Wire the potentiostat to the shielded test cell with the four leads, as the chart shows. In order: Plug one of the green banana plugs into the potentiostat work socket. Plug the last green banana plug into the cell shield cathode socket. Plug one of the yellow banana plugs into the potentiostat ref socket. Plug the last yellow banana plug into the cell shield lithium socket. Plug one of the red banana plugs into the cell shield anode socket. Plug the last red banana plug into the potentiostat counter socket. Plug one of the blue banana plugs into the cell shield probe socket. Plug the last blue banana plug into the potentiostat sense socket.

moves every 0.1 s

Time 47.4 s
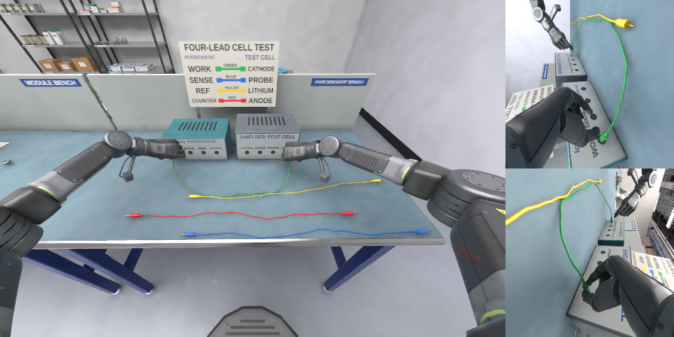C543 R540618393497572569400498498001t515536623i516559624m507545563r490543556l478542552e604565298 L422613390499572570400501498016t515475624i515432625m507456574r490460566l478461560e385573282 E500540

R501498502
R501499502
R500499502
R500498502
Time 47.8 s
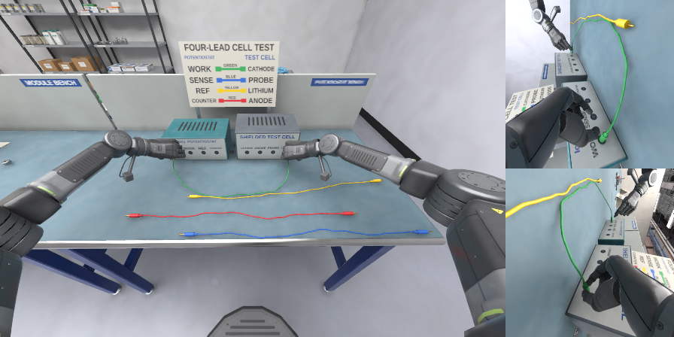C543 R540618395497573569400499497001t515536623i516559624m507545563r490543556l478542552e603566299 L422613390499572570400501498016t515475624i515432625m507456574r490460566l478461560e385573282 E500540

R500498502
R500498502
hold
R501499501
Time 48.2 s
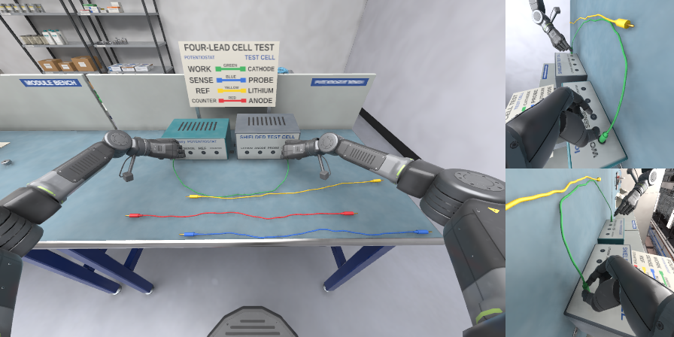C543 R540618396497573569400498497001t516536623i516559624m507545563r490543556l478542552e602566299 L422613390500572570400501498016t515475624i515432625m507456574r490460566l478461560e385573282 E500540

R501499501
hold
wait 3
R500499500t500507498i501491497l500500499
R500499501t500508498
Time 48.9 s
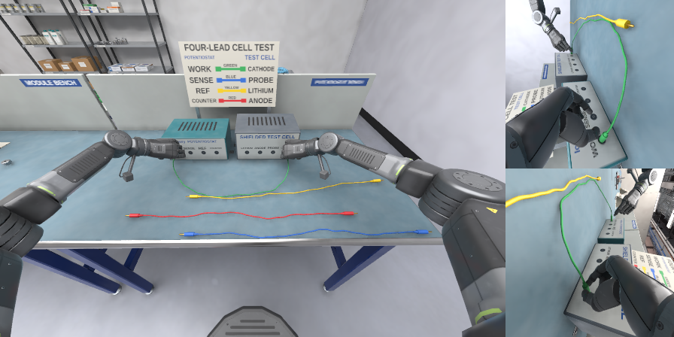C543 R540618396497573569400498498001t516536623i516559624m507545563r490543556l478542551e602566300 L422613390499572570400501498016t515475624i515432625m507456574r490460566l478461560e385573282 E500540

R500499502
R501499502t500510497i502490497
R501499502t500513496i502487496
R501499503t500515494i502485494
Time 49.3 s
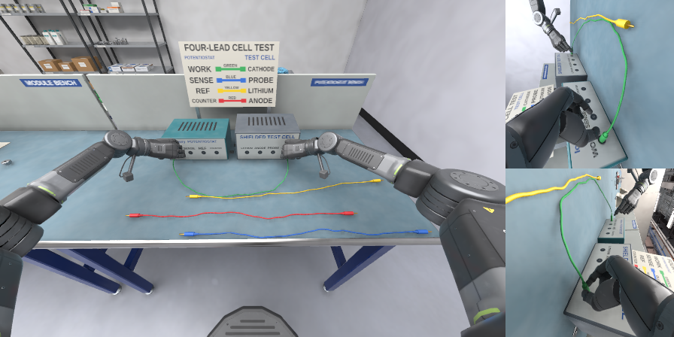C543 R540618397497573569400498497001t516536623i516558624m507545563r490543556l478542551e601567300 L422613390499572570400501498016t515475624i515432625m507456574r490460566l478461560e386573283 E500540

R501499503t501518493i503482492
R501499503t501520492i504480491
R501499503t501522491i504478490
R501499504
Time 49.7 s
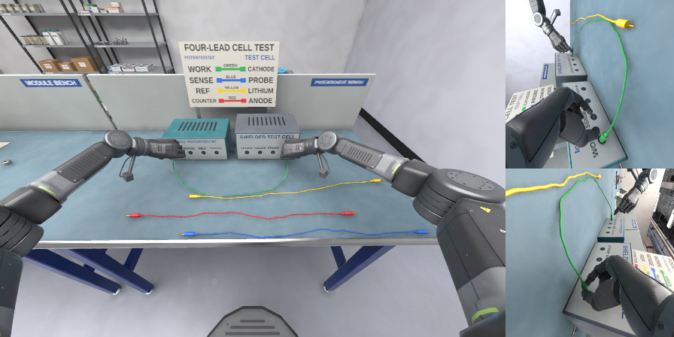C543 R540618398497573569400498498000t517537623i520558624m507545563r490543556l478542551e600567301 L422613390499572570400501498016t515475624i515432625m507456574r490460566l478461560e386573283 E500540

Rt501523490i501477489
R501500504
R501500505
R501499505
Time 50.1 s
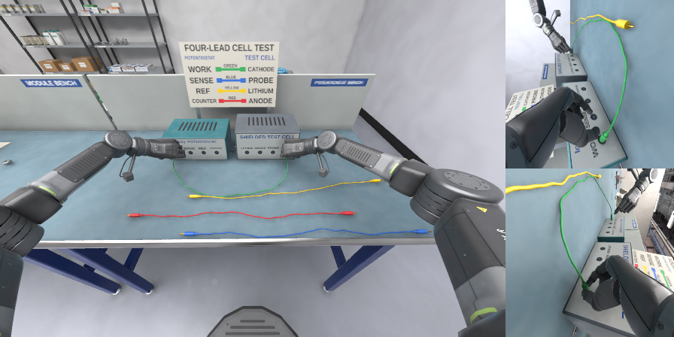C543 R540618399497573568400498497000t516537623i516557624m507545563r490543556l478542551e599568302 L422613390499572570400501498016t515475624i515432625m507456574r490460566l478461560e386573283 E500540

R501499506
hold
hold
R500500500500500500500
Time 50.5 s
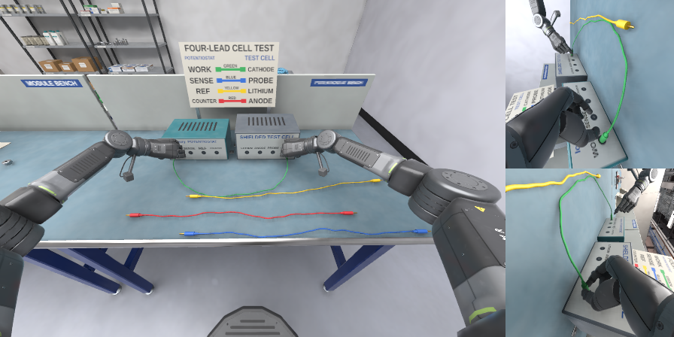C543 R539618400497573568400498497000t517537623i516557624m507545563r490543556l478542551e598568302 L422612390499572570400501498016t515475624i515432625m507456574r490460566l478461560e386573283 E500540

hold
hold
hold
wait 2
R501500502t500527488i505474487
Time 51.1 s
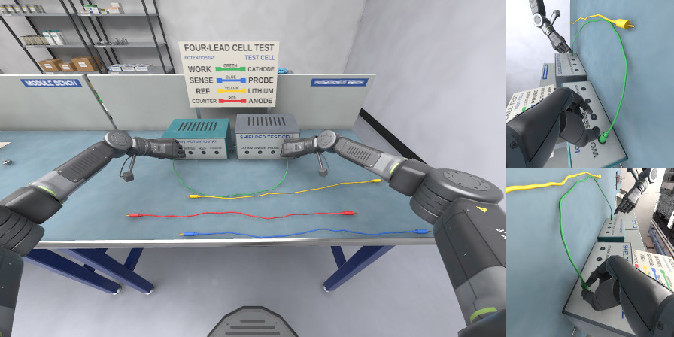C543 R539618399497573568400499497000t517537623i516557624m507545563r490543556l478542551e599567302 L422613390499572570400501498016t515475624i515432625m507456574r490460566l478461560e386573283 E500540

R501499502t500528487i505473486
R502499502
R502499503i505473486
R501499503
